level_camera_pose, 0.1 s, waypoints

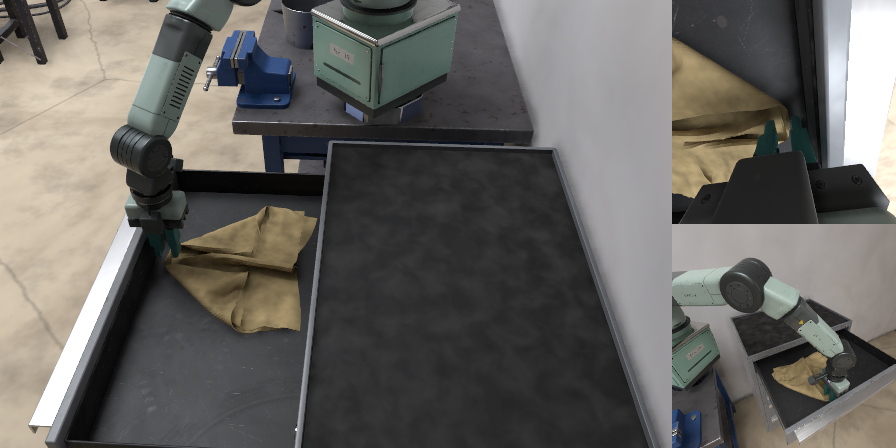R -315 813 802, 0 100 0, -100 0 5, 20. Camera 850, 0 68 73, 100 0 0
R421703450500600500400500505020

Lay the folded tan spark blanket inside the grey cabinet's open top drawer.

R423698450501600500400501505020
